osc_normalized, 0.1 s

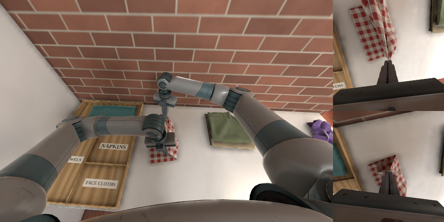R 597 -53 950, -10 2 -100, -48 -88 3, 2. L 363 -32 952, -2 -16 -99, -13 -98 16, 2. Base. Head -7 51. Camera 133 -9 1576, 63 -7 -78, -11 -99 0

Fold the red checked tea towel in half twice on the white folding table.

[0.006, 0.046, -0.010, -0.013, 0.011, -0.060, 1.00, -0.004, 0.027, -0.014, -0.001, -0.004, 0.014, 1.00, 0.000, 0.000, 0.000, 0.000, 0.000]
